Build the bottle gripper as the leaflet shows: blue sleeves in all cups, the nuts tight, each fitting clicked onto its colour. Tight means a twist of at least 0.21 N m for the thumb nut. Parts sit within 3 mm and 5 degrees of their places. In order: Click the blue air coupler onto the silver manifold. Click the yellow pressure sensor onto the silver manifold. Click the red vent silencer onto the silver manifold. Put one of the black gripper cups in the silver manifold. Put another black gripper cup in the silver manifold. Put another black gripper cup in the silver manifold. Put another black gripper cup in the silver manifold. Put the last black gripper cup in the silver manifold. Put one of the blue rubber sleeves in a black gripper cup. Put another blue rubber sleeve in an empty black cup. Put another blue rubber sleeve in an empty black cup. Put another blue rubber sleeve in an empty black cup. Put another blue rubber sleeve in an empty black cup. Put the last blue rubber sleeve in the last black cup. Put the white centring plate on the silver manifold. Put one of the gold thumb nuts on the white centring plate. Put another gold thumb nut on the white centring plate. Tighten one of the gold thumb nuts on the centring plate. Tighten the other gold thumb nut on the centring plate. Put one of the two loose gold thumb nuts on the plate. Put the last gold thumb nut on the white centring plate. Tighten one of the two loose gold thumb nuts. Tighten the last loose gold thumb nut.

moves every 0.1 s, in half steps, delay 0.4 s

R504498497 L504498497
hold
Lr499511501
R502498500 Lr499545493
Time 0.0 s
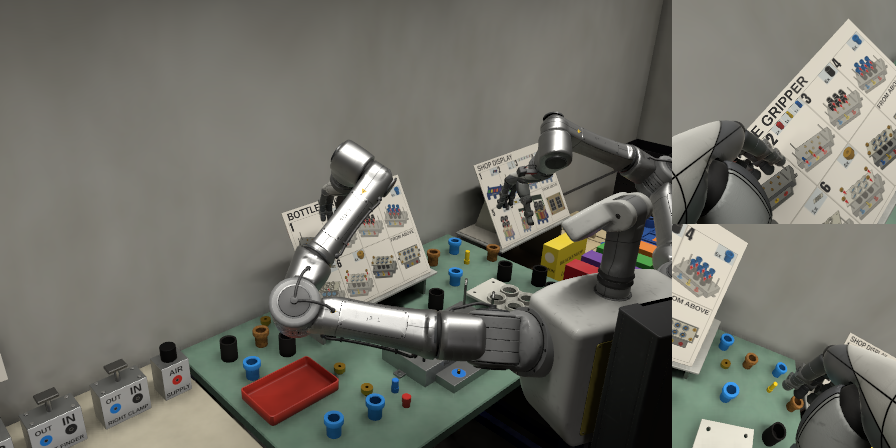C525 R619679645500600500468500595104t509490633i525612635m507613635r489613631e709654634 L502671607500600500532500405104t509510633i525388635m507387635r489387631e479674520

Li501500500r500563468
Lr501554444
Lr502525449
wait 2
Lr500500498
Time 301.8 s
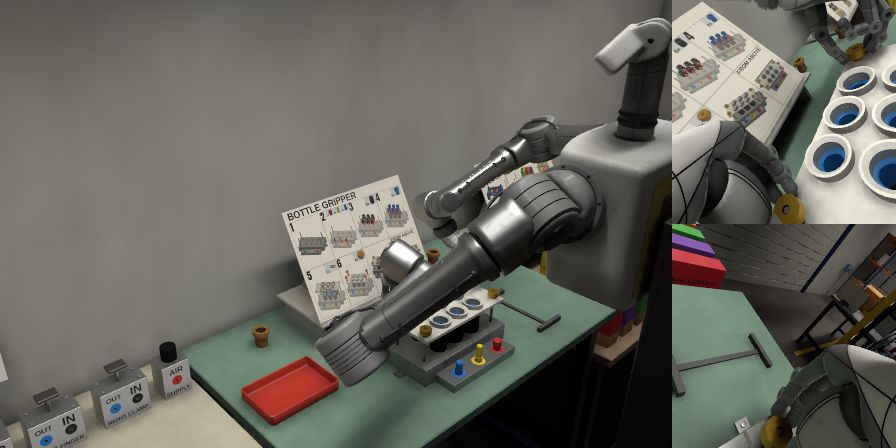C525 R587720629500600500594500467024t515529635i526570635m507569635r489543571e635632656 L537720587500600500502500400023t515471635i526432636m506430635r489456571e506669479

R504500499500532500500t503532488i498489496r500500497 L502498502500522500500t503470489r500500497
R508498499500556500500t503531489i498486496m500490497r500500497 L505498503500542500500t503470489i498514495m500513495r500500497
R508498499498588500500t503530489m500491497r500500497e555504516 L507496503500562500500t503470489r500500497
R508500501498606500500t503531488m500493498r500501497e572504520 L506498501500574500500t503470489i498513496r500500497
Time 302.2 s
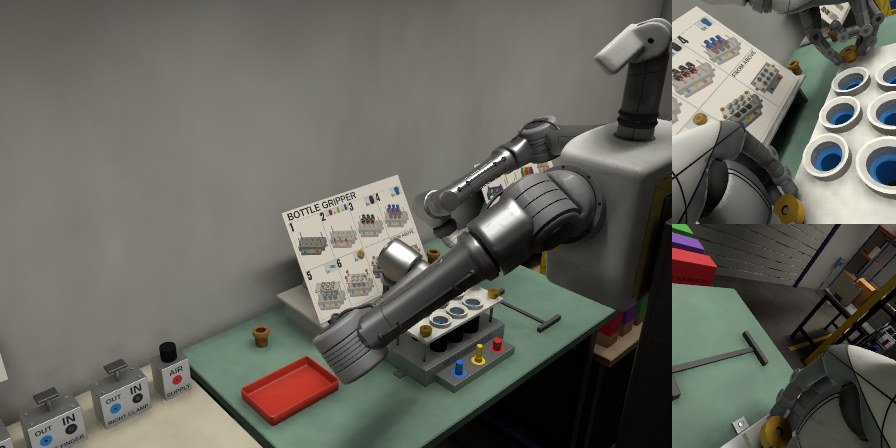C525 R586720628500600500591500458021t515531634i526570635m506567633r489543569e636632656 L537720587500600500495500400021t515469634i525432635m507431634r489456569e504666479

R511500504500612500500t503532488i498488496m499495497r500501497e588502521 L506498501500578500500t503469488r500499497
R515498504500612500500t503531488r500501497e600504520 L506496499500578498500t503469488r500499497e459400577
R514500500498612500500t503531488r500501497e605500515 L504498499500578498500t503469488r500499497
R516500498498612502500t503531488m500497499e605494511 L506498499500578500500t503469488r500499498
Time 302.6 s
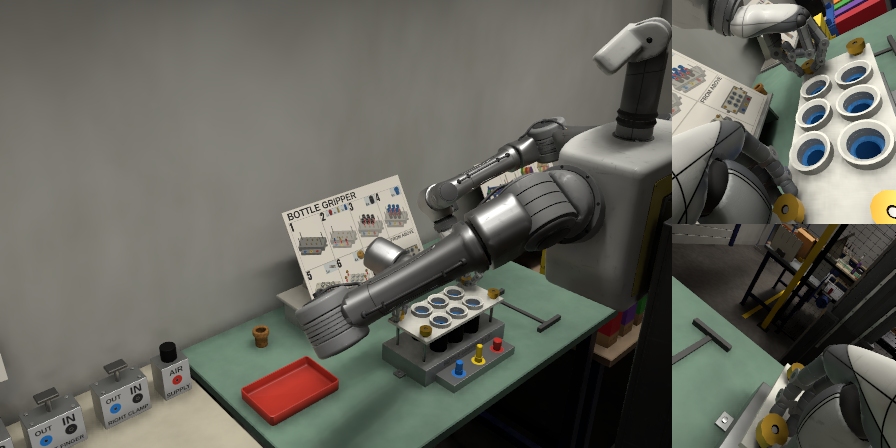C525 R585720628500600501555500416017t515532634i526569635m507560632r489544565e646633659 L537720587499600500455499411021t515469634i525433634m507431634r489456565e495651485

R518500495498614502500t503531488r500501498 L506496499500578500500t503469488r500499498
R513500494498608502500t503531488r500502499 L506496499500576498500t503470488r500499499
R511500490496600501500t503531488e594540482 L506498499498574498500t503469488r500499499
R508498487496598503500t503531488e603596456 L508498499498572500500t503469488m499512495
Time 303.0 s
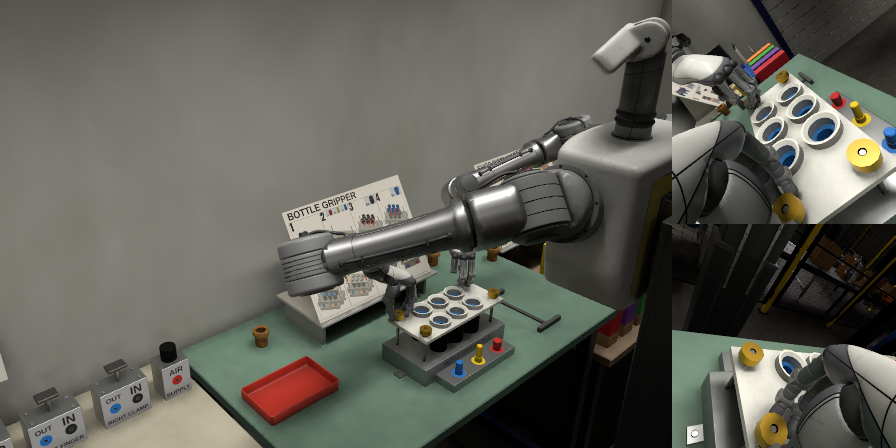C525 R585720629501600502476502403017t515532634i527569635m506560631r489545561e666632662 L536720587499600500414500449021t515469634i525433635m507431634r489455561e488634501

R506500487499600504500t503531488e596626435 L508498499498572500500t503469488
R504500485501600504500t503532488e575640418 L508498499500572500500t503469488
R502498488501598504500t503532488e549640408 L506498497500568500500t503469489m500511496
R500498488501584504500t504532487 L506498497498558500500t503469488
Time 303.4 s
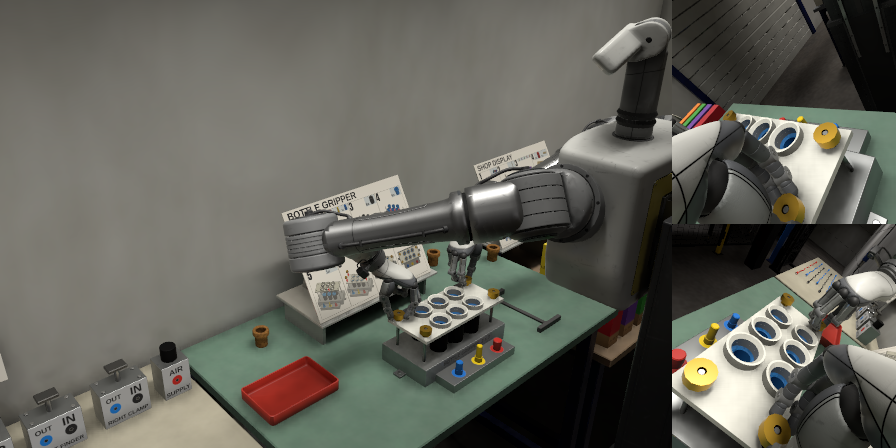C525 R586720630502600500416502446019t515531634i527569635m506564633r489547560e687640659 L536720587500600500400500501021t515469634i525432635m507432634r489454560e490633514

R499498492501550504500t503532487m500489495 L506498497498534500500t502469488
R497498492500518502500t503531488 Lt502469488
Rt503531488 L505498495500506500500t502469488i499514495m500510496
Rt503532488 Lt502469488
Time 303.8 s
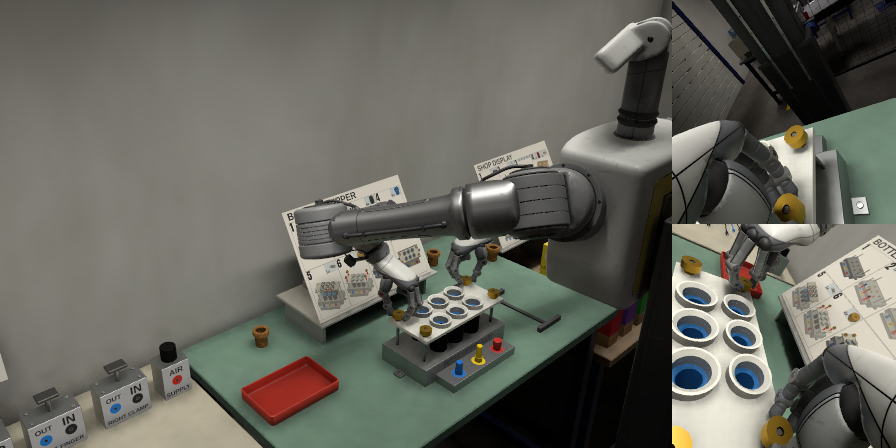C525 R587720629501600500400501510020t515531634i527569635m506567634r489547560e698665642 L536720587500600501411500546021t515469634i525432635m506432634r489454560e494634526

Rt503532488 Lt502469488
R497498494500508500500t503532488 L505498495500508498500t502469488
R497498494500524500500t503532488 L505498495500526498500t502469488
R497498492500542502500t503532488 L505498495500544500500t502469488
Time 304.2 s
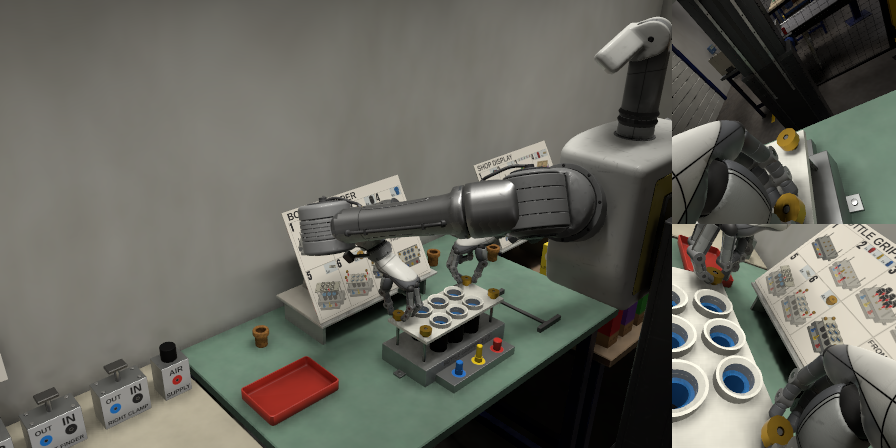C525 R587720629500600500401500517020t515531634i527569634m506567634r489547560e699668640 L536720587499600500414499550021t515469634i525432635m505433634r489454560e495634527

R497498494500552502500t503532488 L505498495500554500500t502469488
R497498496502550500500t503532488i497490497 L503498493498550500500t502469488m501508496
R498498498502530500500t503531488m500487495 L501498494498532500500t502469488
R498498498502512500500t503531488m500486494 Lt502469488
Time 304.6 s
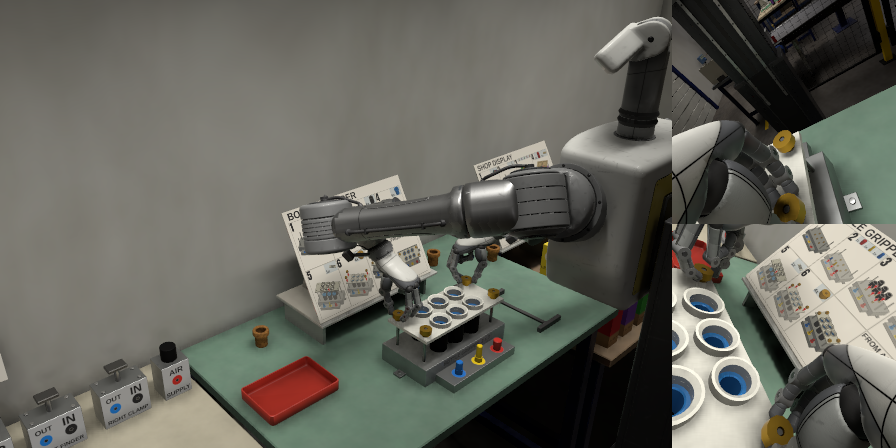C525 R587720629500600499405500532020t515531634i527568634m506567634r489547560e698674636 L537720587500600501423500563020t515469634i526432635m505434634r489454560e496634531

Rt503532488 Lt501469488
Rt503532488 Lt501469488
R498498500500508500500t503532488i498491497 L503498491500508500500t501469488
R498498500500526500500t503532488 L501498492500526500500t501469488
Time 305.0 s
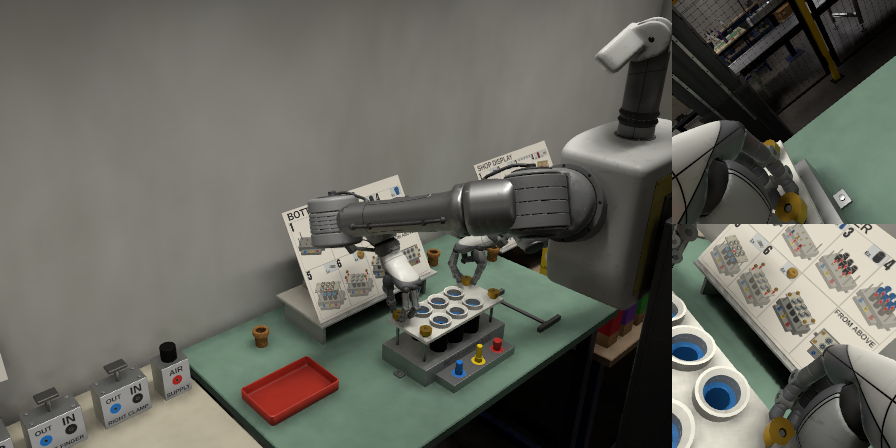C525 R586720629500600499415500552021t515531634i526567634m506569634r489547560e695681629 L537720587500600500439500579020t515469634i526432635m506434634r489454560e499634535

R500498500502544500500t503532488 L501498494500542500500t501469488m500507497
R500498500502554500500t504532488e457544456 L501500494500552500500t501469488
R500498500502552500500t504532488m499485494 L499500492498550502500t501469488i497516494
R502498502502532500500t503531488m499483493 L497498492498532502500t501469488m501505498
